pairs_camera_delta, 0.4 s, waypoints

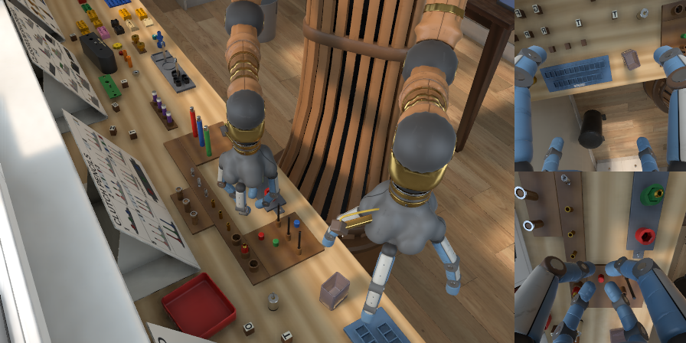R -19 70 1214, 1 69 73, 96 19 -20, 28, tips 0 -24 179, 24 0 179, 0 24 179, -24 0 179. L 228 157 871, 2 70 72, -89 -31 33, 195, tips 0 110 179, 110 0 179, 0 -110 179, -110 0 179. Camera 1020, -2 -70 -72

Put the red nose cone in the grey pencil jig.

R: position x=-11 y=+76 z=-57 rotation rx=-0.6 ry=+0.2 rz=-0.2 grip=-1 thumb thumb_x=+0 thumb_y=+0 thumb_z=+0 index index_x=+0 index_y=+0 index_z=+0 middle middle_x=+0 middle_y=+0 middle_z=+0 ring ring_x=+0 ring_y=+0 ring_z=+0 | L: position x=+0 y=+0 z=+0
